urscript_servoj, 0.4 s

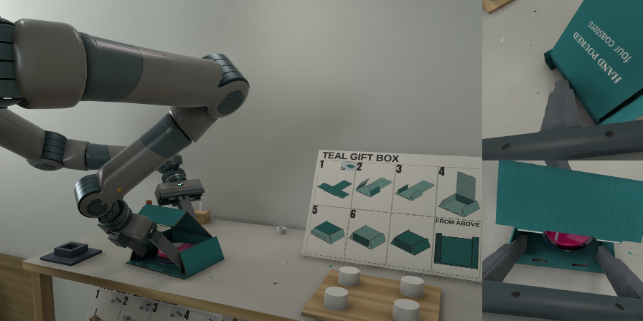R joints 90 -2 -139 126 -158 85 -39, 501 22 34, 69 15 -71, 21 -98 0, 119. L joints 57 31 -69 77 104 -67 110, 636 53 48, -14 -69 -71, -98 20 -1, 0. Torso joints 749. Base. Camera -81 -884 421, 68 72 -15, 73 -69 -1
servoj([1.5727, -0.0391, -2.4309, 2.2004, -2.7632, 1.4806, -0.6737]) # right
rq_move(17) # right
servoj([0.9999, 0.5402, -1.1966, 1.3511, 1.8116, -1.1612, 1.9160]) # left
rq_move(255) # left
set_torso([0.749])
set_base([0.000, 0.000, 0.0000])

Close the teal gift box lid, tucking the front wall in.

servoj([1.5686, -0.0400, -2.4303, 2.1917, -2.7592, 1.4833, -0.6720]) # right
rq_move(15) # right
servoj([0.9927, 0.5480, -1.1998, 1.3823, 1.8070, -1.1572, 1.9334]) # left
rq_move(254) # left
set_base([0.000, 0.000, -0.0003])
